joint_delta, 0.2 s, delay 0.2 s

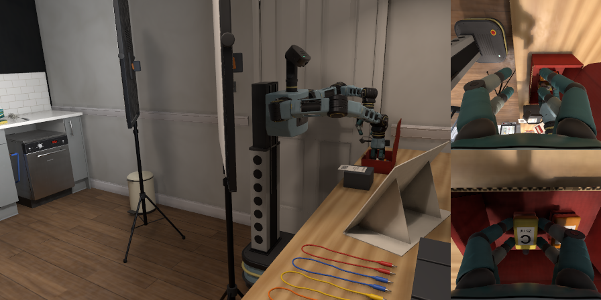R joints 98 -2 -116 67 106 -68 -24, 505 47 854, 4 0 -100, 2 100 0, 33, tips 19 -25 131, 19 24 131, -19 24 131, -19 -25 131. L joints 108 69 -103 120 -74 78 49, 418 210 972, 4 -26 -97, 100 -1 4, 42, tips 19 29 131, 19 -29 131, -19 -29 131, -19 29 131. Torso joints 658. Base. Camera 710 -1806 1392, -50 83 -25, 86 51 -4

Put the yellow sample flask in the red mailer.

R500500500500500500500506t500498500i500503500m500503500r500498500 L500500500500500500500484t500493499i500509500m500508500r500492500 B500500500
